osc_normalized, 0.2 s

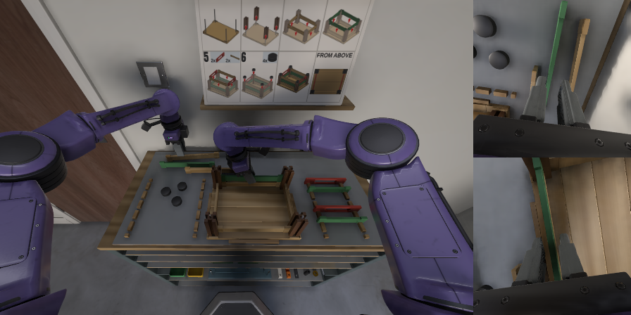R 514 -60 83, -1 -37 -93, -100 2 0, 24. L 629 215 111, 0 0 -100, 100 -2 0, 20. Base. Camera 130 -1 592, 69 -1 -72, -1 -100 0

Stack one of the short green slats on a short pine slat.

[-0.007, 0.000, 0.064, 0.000, 0.000, 0.000, 0.49, 0.000, 0.000, 0.000, 0.000, 0.000, 0.000, 0.57, 0.000, 0.000, 0.000]
